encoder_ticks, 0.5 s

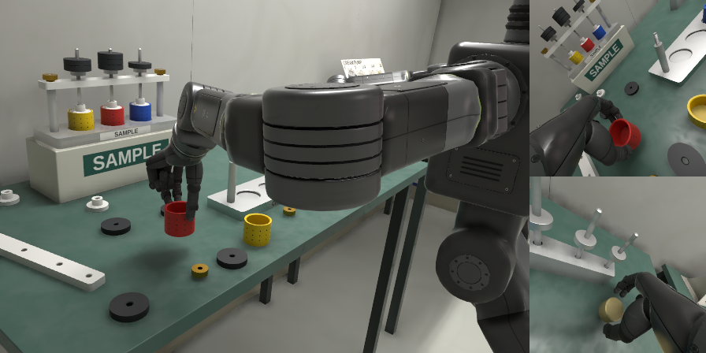R joints 82 51 -93 78 52 -58 65, 611 -367 884, 0 0 -100, 92 -40 0, 59, tips 15 10 124, 24 83 126, 6 84 126, -10 40 66, -21 39 60. L joints 77 89 -84 119 73 -47 21, 410 371 943, 0 0 -100, -96 27 0, 47, tips 16 -13 124, 23 -75 125, 6 -76 125, -10 -41 57, -21 -41 52. Torso joints 305. Base. Camera -121 855 1272, 55 -76 -35, -78 -61 9
2978,2623,987,2941,2635,1386,2792,59,15,10,124,24,83,126,6,84,126,-10,40,66,-21,39,60,2920,3058,1098,3406,2879,1509,2283,47,16,-13,124,23,-75,125,6,-76,125,-10,-41,57,-21,-41,52,305,0,0,2048

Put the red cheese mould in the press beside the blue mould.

2970,2618,984,2933,2632,1394,2794,60,15,9,124,24,84,126,6,84,126,-10,40,66,-21,39,60,3012,3031,1223,3405,2997,1314,2266,32,16,-28,122,23,-67,124,6,-68,123,-10,-43,56,-21,-41,51,310,0,0,2048
